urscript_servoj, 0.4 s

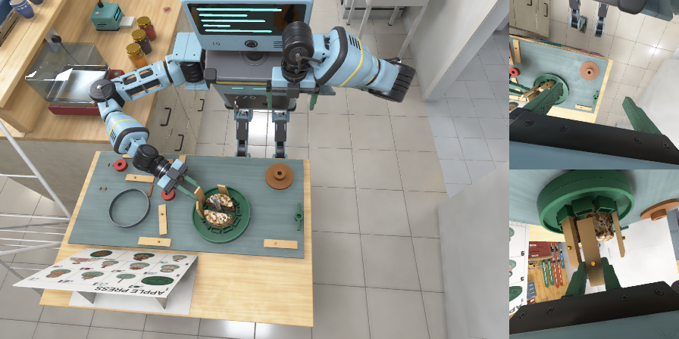R joints 112 68 -92 113 132 -25 -51, 536 -181 148, 41 83 -37, -90 44 0, 27. L joints 153 29 -72 101 131 -115 86, 344 123 396, 0 0 -100, 0 100 0, 110. Torso joints 407. Base. Camera 893 87 1051, -45 -7 -89, -8 100 -4
servoj([1.9517, 1.1903, -1.6050, 1.9731, 2.2988, -0.4330, -0.8820]) # right
rq_move(193) # right
servoj([2.6621, 0.5132, -1.2491, 1.7541, 2.2943, -2.0101, 1.5038]) # left
rq_move(0) # left
set_torso([0.407])
set_base([0.000, 0.000, 0.0000])

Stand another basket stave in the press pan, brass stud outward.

servoj([1.9402, 1.1806, -1.6105, 1.9731, 2.2898, -0.4183, -0.8824]) # right
rq_move(255) # right
servoj([2.6613, 0.5138, -1.2495, 1.7550, 2.2940, -2.0095, 1.5037]) # left
